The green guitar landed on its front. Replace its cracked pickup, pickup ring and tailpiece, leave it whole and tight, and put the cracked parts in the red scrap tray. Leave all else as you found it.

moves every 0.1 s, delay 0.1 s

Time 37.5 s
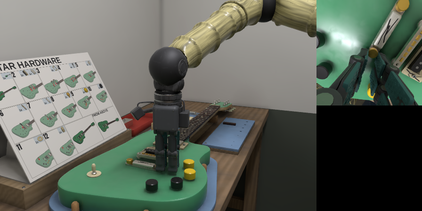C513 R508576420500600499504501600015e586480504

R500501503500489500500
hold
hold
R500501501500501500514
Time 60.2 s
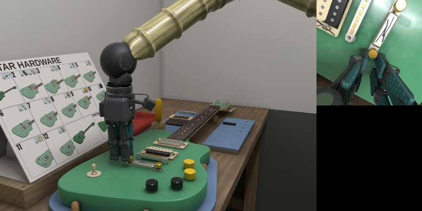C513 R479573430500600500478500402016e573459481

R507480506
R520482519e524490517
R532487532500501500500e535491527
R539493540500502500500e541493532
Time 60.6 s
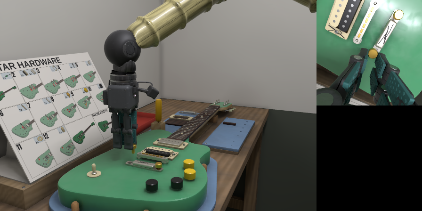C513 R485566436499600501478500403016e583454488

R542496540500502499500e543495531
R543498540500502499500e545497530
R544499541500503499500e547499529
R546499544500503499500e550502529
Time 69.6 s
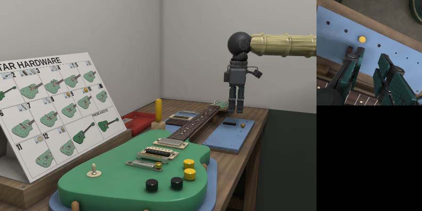C513 R571568523500600501479501402028e690509531

R467496447500466500500
R467498447499462500500
R466497446499460501500
R466497446499458501500
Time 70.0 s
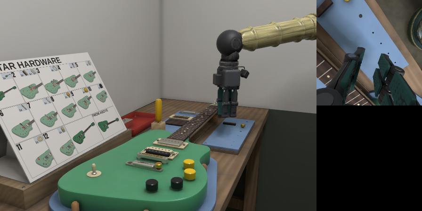C513 R557567500500600501533501406028e670486531

R467499446499456500500e450470494
R468502447499455500500e448476493
R468503450498454501500e447479490
R467500452498453501500e448483488
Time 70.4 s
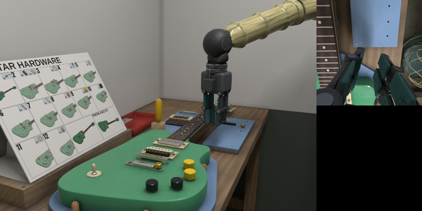C513 R543567477501600501585500447028e646473526

R467498449499454501500e447485485
R467499446500455501500e445487483
R467503447499456501500e444491481
R467505448499457500500e444495479
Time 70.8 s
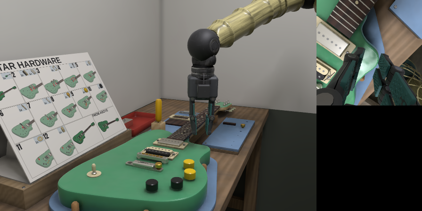C513 R530567454500600501599500513028e621466518

R467503448499460500500e447498478
R468499448499463501500e450499476
R469499450499467501500e453499475
R471501454499472501500e456502475
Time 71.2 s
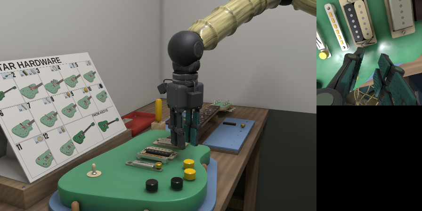C513 R516567432500600501577499564028e599465506

R475506462499479501500e462505477
R480510470499485501500e470507482
R488511481499492501500e480507489
R493510491e489506495
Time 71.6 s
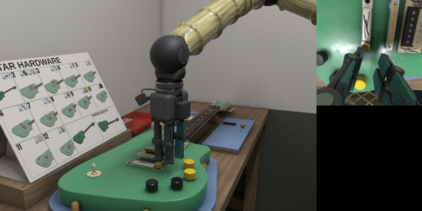C513 R508571418500600500560500580028e585467498

R497505497
R500502499500500500500
hold
hold
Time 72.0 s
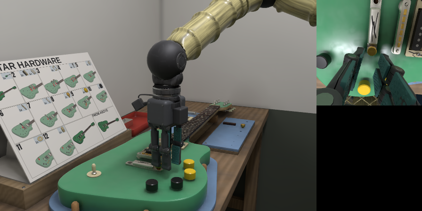C513 R507573418500600500560500580028e584468497

R499504499500500500496
R498508499
R498507499
R499502499500500500489
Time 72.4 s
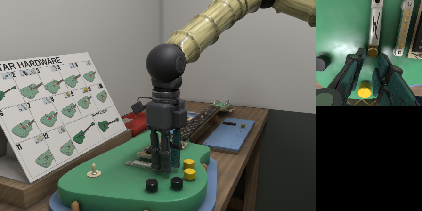C513 R507575417500600500560500580024e583469497

hold
hold
hold
R500500500500498500495
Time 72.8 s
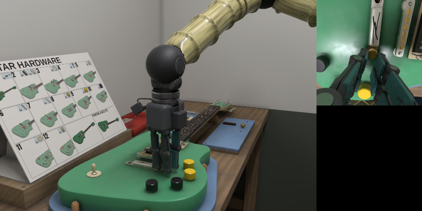C513 R507575417500600500560500580016e583469497

R501499501500488500500
R502499503500478500500e505507507
R503498504500473500500
R503497505500474500500
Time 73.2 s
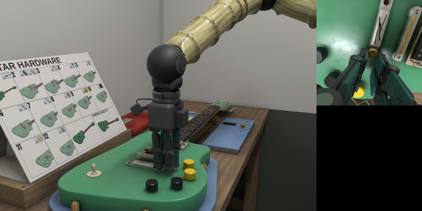C513 R508575419500600500535500594016e584471499

R501497503500484500500
hold
R500500500
hold
hold
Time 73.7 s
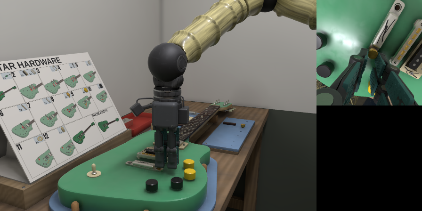C513 R508574420500600500522500598016e585471499

hold
R500496499
R500491499e502500502
R502483501
R505478507500502500500
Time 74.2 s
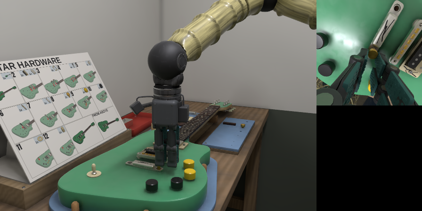C513 R508571420500600500522500598016e587470500

R515480521500509500500
R527488535500515500500e541496525
R535495545500520500500e550502531
R537500550500525500500e554504530
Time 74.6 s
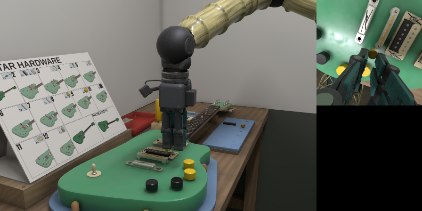C513 R516564431499600500537500593016e603468510

R536500550500529499500e555506527
R536499549500532499500e557508525
R537499551500534499500e560510523
R538498554501535499500e562514521
